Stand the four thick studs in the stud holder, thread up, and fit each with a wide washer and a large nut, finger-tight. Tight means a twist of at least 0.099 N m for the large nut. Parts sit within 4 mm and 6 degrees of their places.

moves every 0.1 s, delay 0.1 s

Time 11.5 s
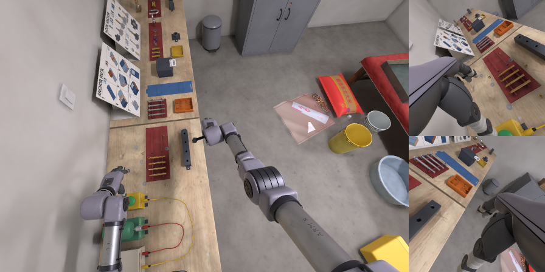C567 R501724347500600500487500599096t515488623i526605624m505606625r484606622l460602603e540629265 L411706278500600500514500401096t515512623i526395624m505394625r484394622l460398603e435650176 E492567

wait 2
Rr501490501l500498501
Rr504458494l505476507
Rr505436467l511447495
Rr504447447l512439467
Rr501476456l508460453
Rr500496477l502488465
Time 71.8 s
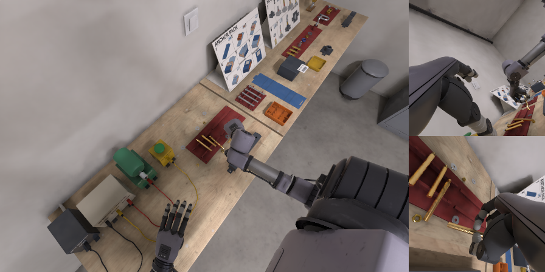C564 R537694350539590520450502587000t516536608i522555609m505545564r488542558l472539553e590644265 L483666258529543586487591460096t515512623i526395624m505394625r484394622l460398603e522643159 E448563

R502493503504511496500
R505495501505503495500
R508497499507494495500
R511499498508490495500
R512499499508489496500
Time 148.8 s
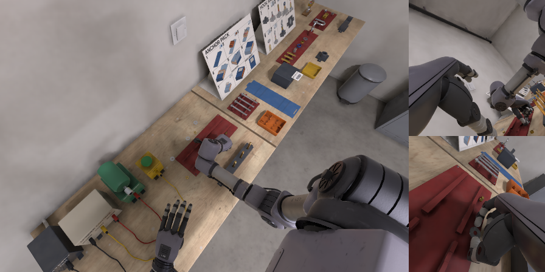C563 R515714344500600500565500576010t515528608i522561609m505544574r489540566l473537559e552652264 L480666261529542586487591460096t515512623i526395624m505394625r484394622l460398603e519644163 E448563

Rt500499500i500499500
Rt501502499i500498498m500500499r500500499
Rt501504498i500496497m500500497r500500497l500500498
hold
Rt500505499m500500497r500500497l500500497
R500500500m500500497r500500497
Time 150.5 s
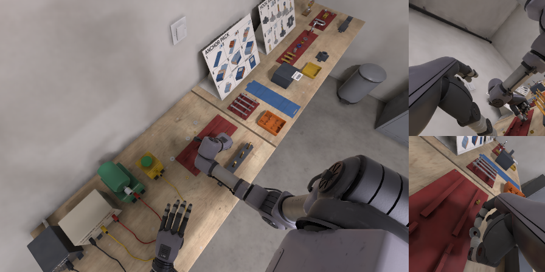C563 R515710344500600500565500576010t515528609i522560609m505545565r488542558l473539553e553652264 L480666261529542586487591460096t515512623i526395624m505394625r484394622l460398603e519644163 E448563

R502483500500489500500
R504478499499485499500
R505476497499484499500
R507476496500484500500
R509478494500484500500
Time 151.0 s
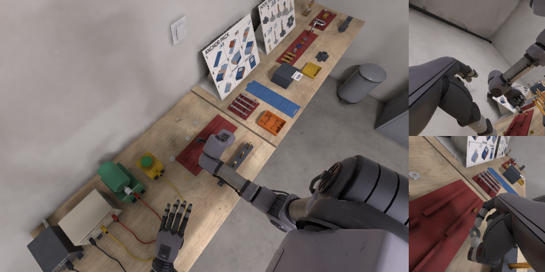C563 R517700343501600499546500589010t515528609i522560609m505545565r488542558l473539553e560652261 L480666261529542586487591460096t515512623i526395624m505394625r484394622l460398603e519644163 E448563

R511480493499484500500
R513481493499484500500
R515483493499484500500
R517485492500485499500
R518486491500485499500
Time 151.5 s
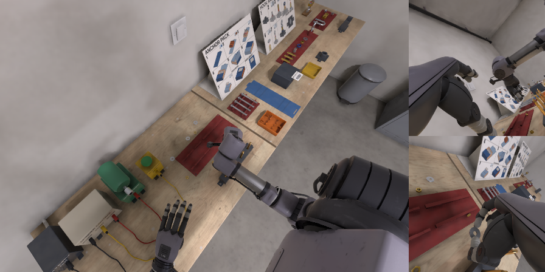C563 R523689340502600499517501599009t515528609i522560609m505545565r488542558l473539553e576649258 L480666261529542586487591460096t515512623i526395624m505394625r484394622l460398603e519644163 E448563

R518489490499484500500
R519491489499484500500
R520494488499485500500
R520498488499485500500
R520504488499484500500
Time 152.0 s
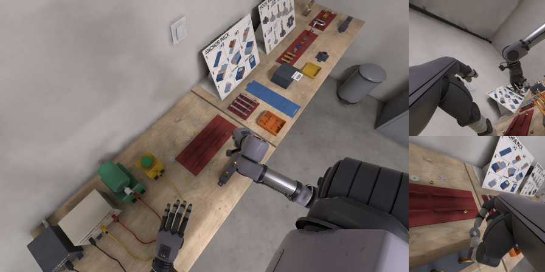C563 R534683334503600499487501599009t515528609i522560609m505545565r488542558l473539553e601638260 L480666261529542586487591460096t515512623i526395624m505394625r484394622l460398603e519644163 E448563

R518509489499485500500
R511510492500489500500
R504509496500492500500
R501506499
hold
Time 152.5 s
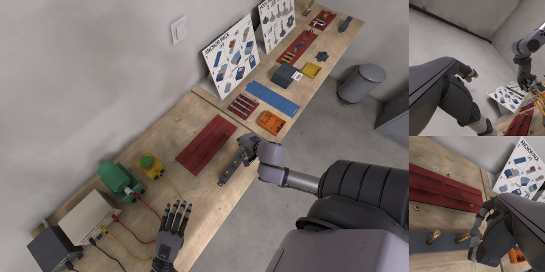C563 R541687329504600499464502593009t515528609i522560609m505545565r488542558l473539553e617624264 L480666261529542586487591460096t515512623i526395624m505394625r484394622l460398603e519644163 E448563

R500500500
hold
hold
hold
R498501500
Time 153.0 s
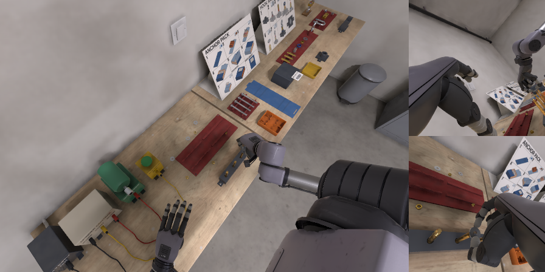C563 R541688329504600499463502593009t515528609i522560609m505545565r488542558l473539553e617624264 L480666261529542586487591460096t515512623i526395624m505394625r484394622l460398603e519644163 E448563

R497503499
hold
hold
hold
hold
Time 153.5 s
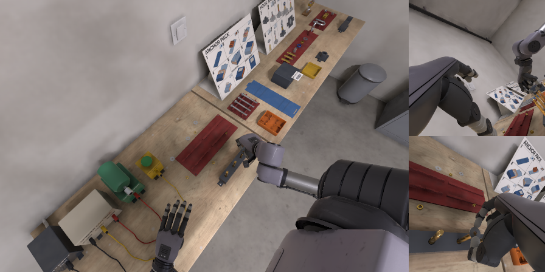C563 R540688329504600499463502593009t515528609i522560609m505545565r488542558l473539553e616626262 L480666261529542586487591460096t515512623i526395624m505394625r484394622l460398603e519644163 E448563

hold
R501501500
R501502500
R500503500
R500503500
R500503500
